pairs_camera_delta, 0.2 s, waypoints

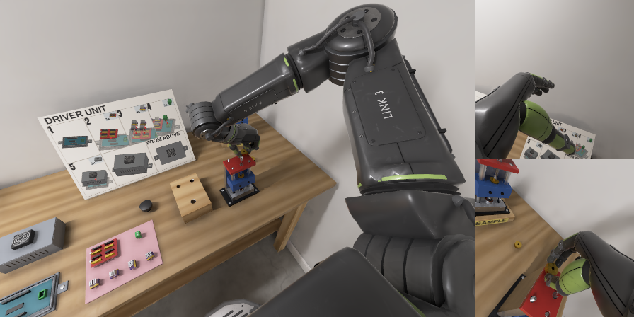R 18 -23 593, 10 64 76, 75 -55 37, 16, tips 15 32 124, 24 63 125, 6 63 125, -10 40 64, -21 39 58. L -349 -128 92, 25 -33 91, 83 55 -3, 96, tips 15 12 123, 21 -106 124, 4 -106 125, -13 -107 122, -28 -104 102. Base. Head -29 45. Camera 583, 0 -70 -71

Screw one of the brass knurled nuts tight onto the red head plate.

R: position x=+0 y=+0 z=+0 rotation rx=+0.1 ry=+0.1 rz=+0.2 grip=-16 thumb thumb_x=+3 thumb_y=+28 thumb_z=-12 index index_x=-2 index_y=-15 index_z=-5 middle middle_x=-1 middle_y=-14 middle_z=-6 ring ring_x=+0 ring_y=+0 ring_z=-3 little little_x=+1 little_y=+1 little_z=-3 | L: position x=+0 y=+0 z=+0 rotation rx=+0.0 ry=-0.1 rz=+0.1 | base forward=+0 left=+0 turn_left=+0.0
